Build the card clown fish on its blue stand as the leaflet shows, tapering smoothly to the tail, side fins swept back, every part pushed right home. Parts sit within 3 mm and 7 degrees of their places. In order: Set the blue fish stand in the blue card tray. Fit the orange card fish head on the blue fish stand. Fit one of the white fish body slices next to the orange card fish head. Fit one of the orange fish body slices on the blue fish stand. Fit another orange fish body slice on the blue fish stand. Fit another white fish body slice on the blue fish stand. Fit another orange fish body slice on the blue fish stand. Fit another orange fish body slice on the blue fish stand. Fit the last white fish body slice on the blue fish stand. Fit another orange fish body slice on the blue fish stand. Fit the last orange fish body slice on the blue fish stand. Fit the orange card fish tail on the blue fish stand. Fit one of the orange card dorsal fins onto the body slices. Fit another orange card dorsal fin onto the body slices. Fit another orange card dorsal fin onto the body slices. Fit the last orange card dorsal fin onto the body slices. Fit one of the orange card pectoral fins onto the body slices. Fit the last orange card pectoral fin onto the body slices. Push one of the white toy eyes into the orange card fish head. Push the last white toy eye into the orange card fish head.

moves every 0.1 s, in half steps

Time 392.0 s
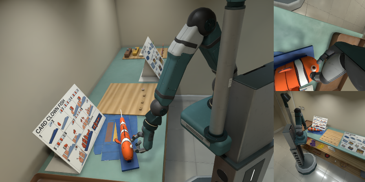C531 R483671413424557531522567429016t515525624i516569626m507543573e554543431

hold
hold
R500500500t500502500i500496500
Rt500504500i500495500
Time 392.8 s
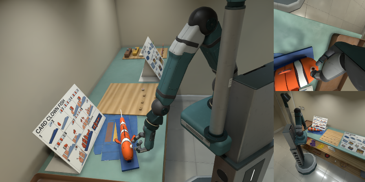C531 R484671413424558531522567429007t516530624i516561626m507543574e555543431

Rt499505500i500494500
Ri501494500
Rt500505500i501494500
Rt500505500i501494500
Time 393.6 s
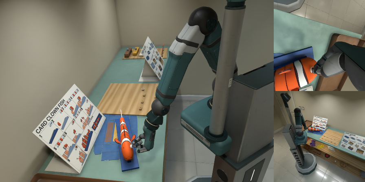C531 R484671413424558531522567429000t515539625i517551625m507543574e555543431

R496500507502500501500t501506498i501496499m500500499
R492504507t500505498i500497499m500500498
R489506504t501505499i500499500m500500499
R490506502t501509498i501494498m500500499
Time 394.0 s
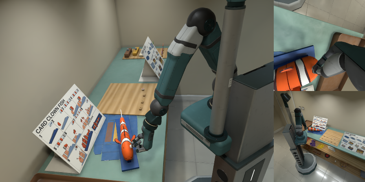C531 R482672414424557531521567429000t515539625i517551625m507543572e554544431

Rt501511497i501491497m500500497
Rt501511496
R504498502t501508497i501492497m500500497
Rm500500497
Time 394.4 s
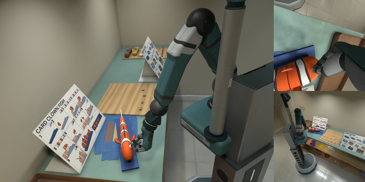C531 R482672414424557531521567429000t514540625i517550625m507543569e554544431

R503498499t502511496i502490496m500500497
R503498499t502512496i502489496m500500497
R504498500m500500497
hold
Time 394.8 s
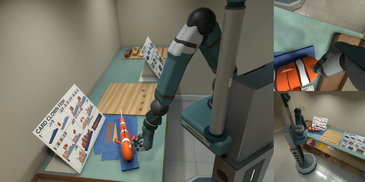C531 R483672414424557531521567429000t514541624i517550625m507543565e554544431

R504498500t501509497i501491497m500501498
R513494500t501508498i501493498m500501500
R525488499m500501501
R521490499500500500500m500500502
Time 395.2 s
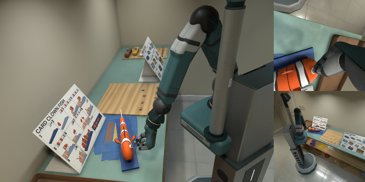C531 R486670414424557531522567429000t514540625i517551625m507545565e557542432

R509496500500500500500t502510496i502491496m500500501
Rt502511496i502490496m500500499
Rt502511496i502489496
Ri501489496
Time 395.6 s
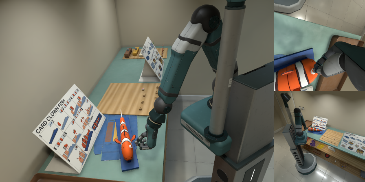C531 R487670414424557531522567429000t514541624i518551626m507544564e558542432

R511496514498508499500t501503499i500497499m500500501
R521494533494518499500t501485501i498516502m500499505
R522494563489534499500t501473501i498531501m500498508
R516496593486550497500t500469500i498531500m500499508
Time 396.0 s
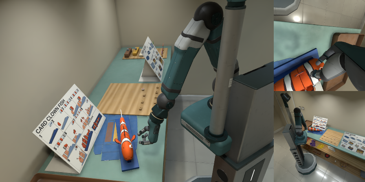C531 R491669424431560540508562422019t515523626i516572627m507543571e561540435

R511500611484558496500t500480499i499520498m500500502
R508502616483562498500m499501502
R509502619482564500500
R506502620484564501500
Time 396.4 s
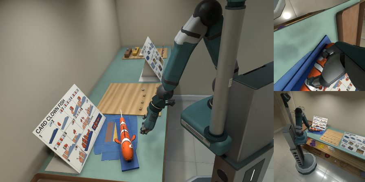C531 R494670448455568558472551419040t515509624i515585625m506543574e563539442

R506504622484564501500t500499500m500500501
R505504623483564503500
R505502623484564505500
R505500623484562505500
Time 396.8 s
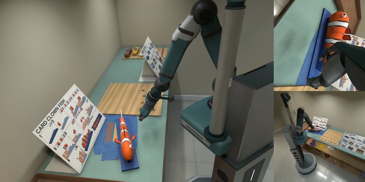C531 R496671473483575564435540435041t515508624i515585625m506543574e561540450

R507500627484562505500
R509498628485564508500
R512500632484564510500
R511500633486562511500
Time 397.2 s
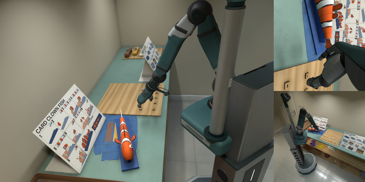C531 R499671499507583556410529468041t515508624i515585625m506543574e560541459

R509504632486562511500
R507506632485562512500
R506504629485562517500
R506504622484560519500
